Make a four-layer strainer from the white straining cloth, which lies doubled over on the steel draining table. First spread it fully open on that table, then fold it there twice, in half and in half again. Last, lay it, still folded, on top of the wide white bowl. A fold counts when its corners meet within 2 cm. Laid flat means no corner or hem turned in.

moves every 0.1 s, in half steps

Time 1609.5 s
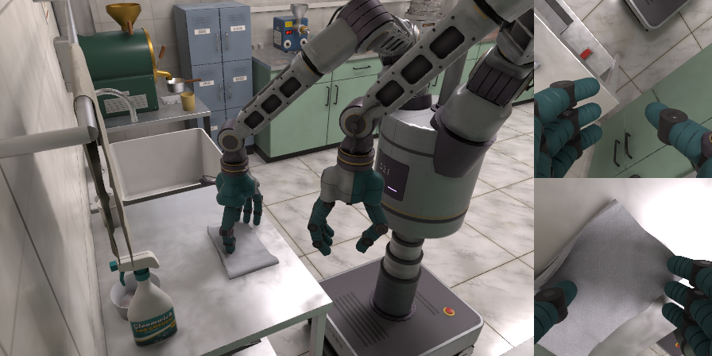C531 R478700500500600503529497596122t500421732i537571735m500571734r463571735e561539497 L552667448500600500597500474060t500545732i537457735m500457735r463457735e622495424

R502498510t500495500i500505500m500505500r500505500
R503498508498500499500i500504500m500504500r500504500
R503498508t500495500i500504500m500504500r500505500
R502498510
R502498510t500495499i500505500m500505500r500505500
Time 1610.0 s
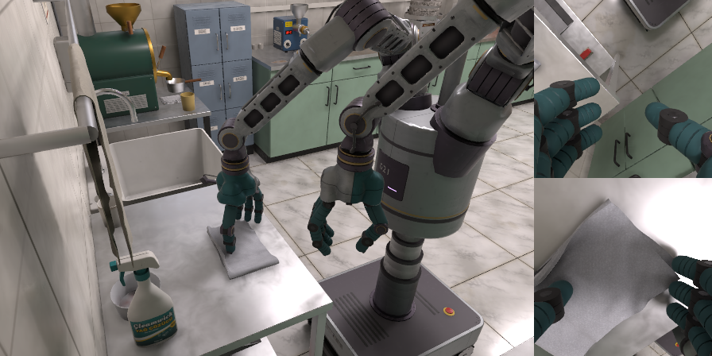C531 R478700501501600502529498596134t500415732i537577735m500577734r463577735e560537498 L552667448500600500597500474060t500545732i537457735m500457735r463457735e622495424

R503498508t500498499i500503500m500503500r500503500
R503498508t500495499i500506500m500506500r500505500
R503498508
Rt500497500
Rt500499500
R500496503t500501501
hold
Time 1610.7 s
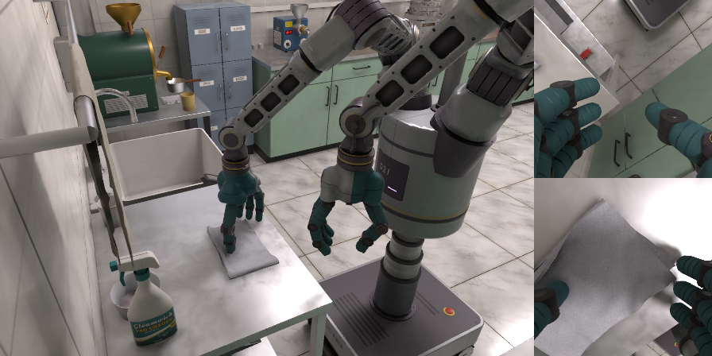C531 R478700503501600502529498596145t500410731i537583735m500583735r463582735e560537498 L552667448500600500597500474060t500545732i537457735m500457735r463457735e622495424

R500496503t500502501
R502488504t500503500
R502478504t500503500
R500470503t500503500
R502468501
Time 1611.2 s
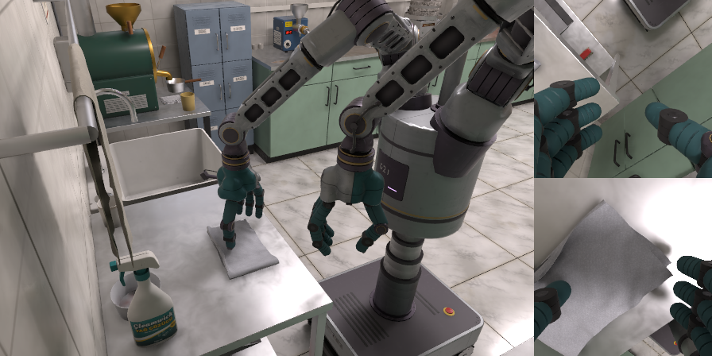C531 R478696503501600502530498595142t500413732i537583735m500583735r463582735e561535499 L552667448500600500597500474060t500545732i537457735m500457735r463457735e622495424

R506468502500498500500
R511468502500496500500
R519466503500496500500e520484496
R527464502500494500500
R539464504500490500500
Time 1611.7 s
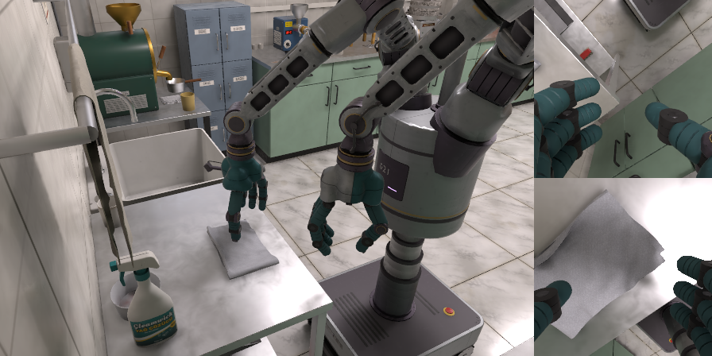C531 R483688503500600501525499597141t500414732i537583735m500583735r463582735e566527499 L552667448500600500597500474060t500545732i537457735m500457735r463457735e622495424

R543462505498490499500
R549460505498490499500
R549462505498488499500
R534476503
R513490503
